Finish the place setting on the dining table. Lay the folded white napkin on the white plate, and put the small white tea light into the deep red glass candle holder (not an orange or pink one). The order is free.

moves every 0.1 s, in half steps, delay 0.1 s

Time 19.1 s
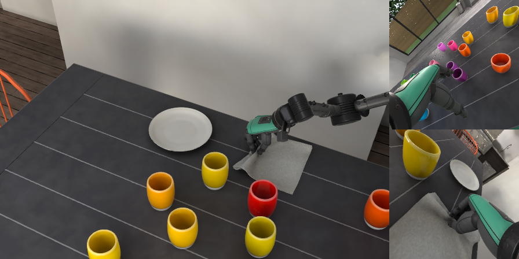C544 R548768508500600500408500539000t515535624i521550625m504551625r487547621l472549609e623765549 L672713441500600500545500589096t515512623i521394624m504394625r487393622l472396602e746693413

hold
Ri497475486m497487493
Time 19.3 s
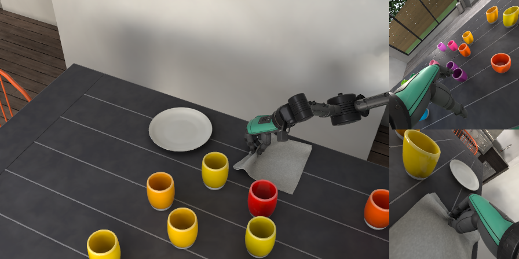C544 R548768508500600500408500539000t515536625i521550626m508551625r487547621l472549609e623765549 L672713441500600500545500589096t515512623i521394624m504394625r487393622l472396602e746693413

Rm497487493
Ri497474486
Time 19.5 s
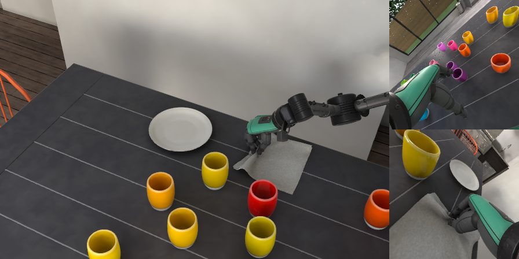C544 R548768508500600500408500539000t516536625i521550626m508551625r487547621l472549609e623765549 L672713441500600500545500589096t515512623i521394624m504394625r487393622l472396602e746693413

hold
Rm501486493
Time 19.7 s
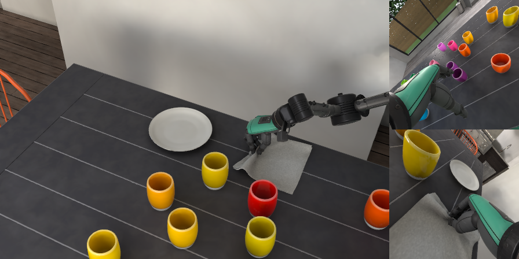C544 R548768508500600500408500539000t515536624i521550626m504551625r487547621l472549609e623765549 L672713441500600500545500589096t515512623i521394624m504394625r487393622l472396602e746693413

hold
hold
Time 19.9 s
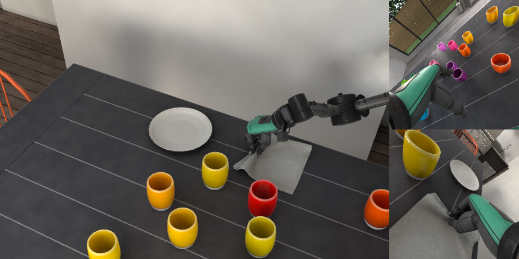C544 R548768508500600500408500539000t515536624i521550626m504551625r487547621l472549609e623765549 L672713441500600500545500589096t515512623i521394624m504394625r487393622l472396602e746693413

Rt507545473
hold
